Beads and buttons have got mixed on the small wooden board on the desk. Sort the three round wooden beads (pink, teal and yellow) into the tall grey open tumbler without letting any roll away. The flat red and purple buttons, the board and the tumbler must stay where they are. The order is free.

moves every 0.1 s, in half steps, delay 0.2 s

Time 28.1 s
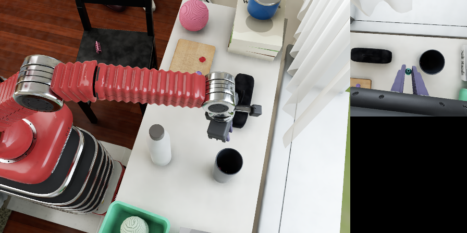C567 R537733320515599498461504408018

R504490441
R502494460499504504500
R499494480
hold
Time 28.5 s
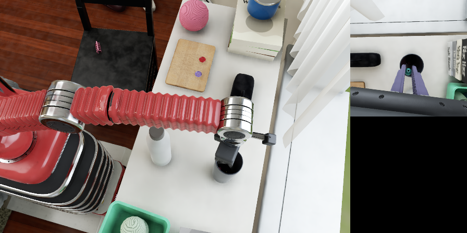C567 R537731309510600499457503410018

hold
hold
R500520500500500502500
R500546500501500506500
R502572500502500510500
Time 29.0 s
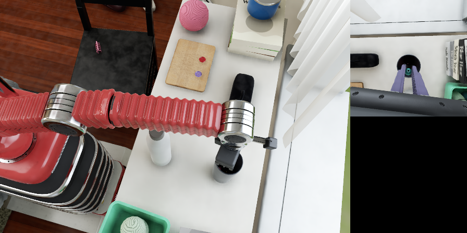C567 R537733308509600498457502410018

R502582501501500510500
R500592500501500510500
R498592500502500508500
R498584499
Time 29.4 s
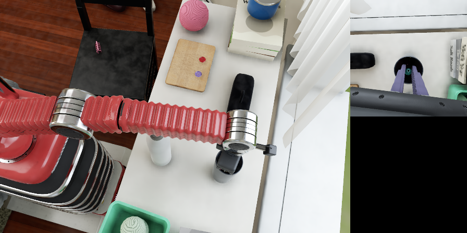C567 R538747308503600499457501410018

R498572500500500502504
R500546500
R500526502
R500506500
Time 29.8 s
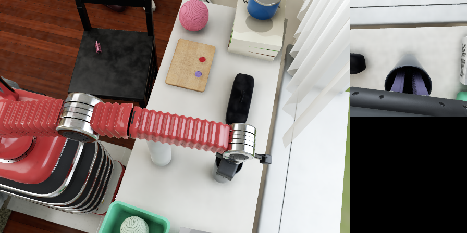C567 R537765308499600500457500410019

R498500500
hold
hold
R500496500
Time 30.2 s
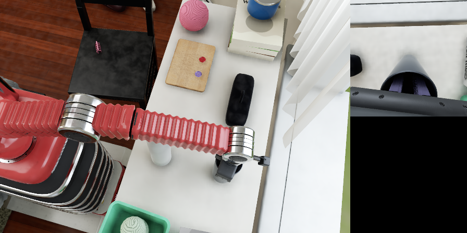C567 R537767308500600500457500410022

hold
hold
hold
R498470500
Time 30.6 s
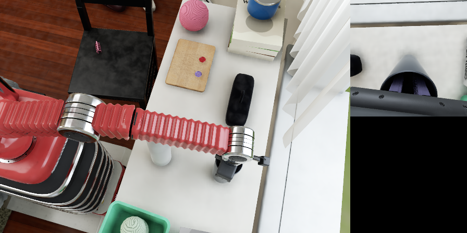C567 R537767308500600500457500410022

R498442500
R498412500499500496500
R498400500499500494500
R498388500498500492500
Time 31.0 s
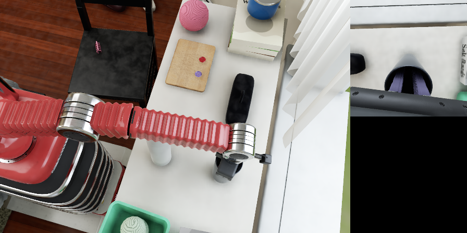C567 R537758308500600500457500410022

R498392500498500490514
R496392507496500484500
R493396514491500480537
R486412512488500478500
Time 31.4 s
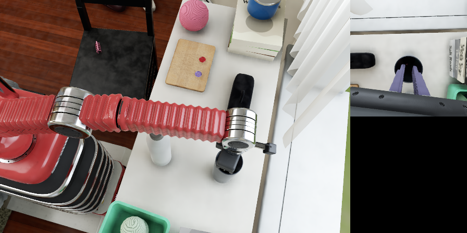C567 R537733309510599497457502410031

R479430505488500476500
R469454500488500476500
R460480498488500478500
R455502495489500480500
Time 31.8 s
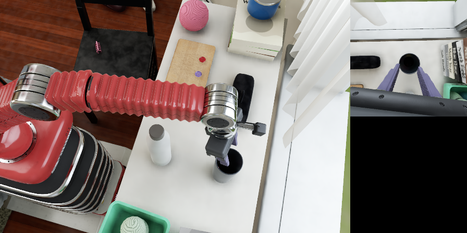C567 R532721310526596488457501410059

R453510495491500482500
R454512499492500484500
R468510502
R486502502497500497500
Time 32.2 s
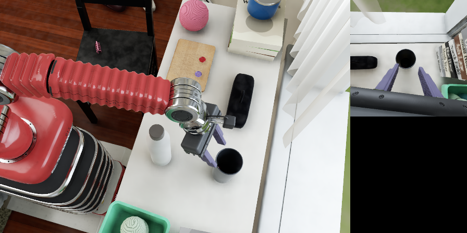C567 R524724310537591483457500410059

hold
hold
hold
R498498500
hold
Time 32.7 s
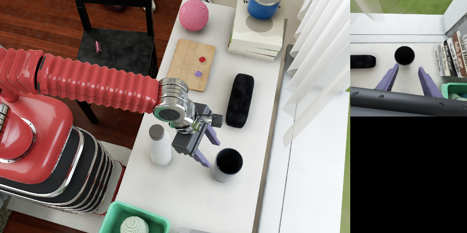C567 R523724310538591482457500410059

hold
hold
hold
hold
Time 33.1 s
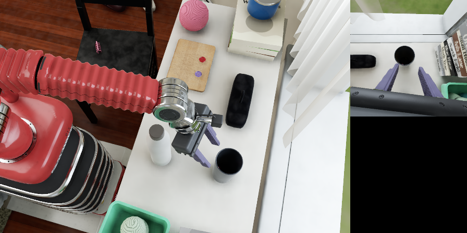C567 R523724310538591482457500410059

hold
hold
hold
hold
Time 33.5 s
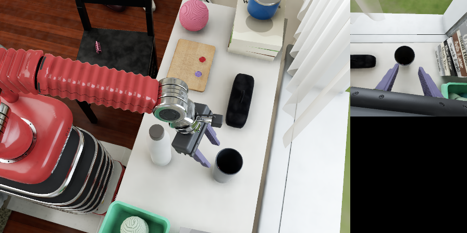C567 R523724310538591482457500410059

done
